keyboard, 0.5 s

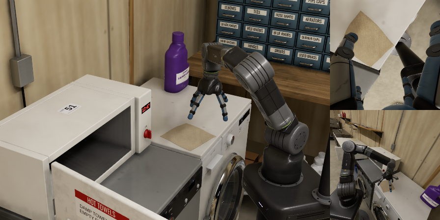R 194 872 1757, 0 100 0, 72 0 -70, 150, tips 0 -86 147, 112 0 131, 0 86 147, -112 0 131. Camera 1845, 1 44 90, 100 -2 0

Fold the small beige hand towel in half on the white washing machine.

> a2 f10 s2 x21 thumb 0 14 0 middle 0 -14 0
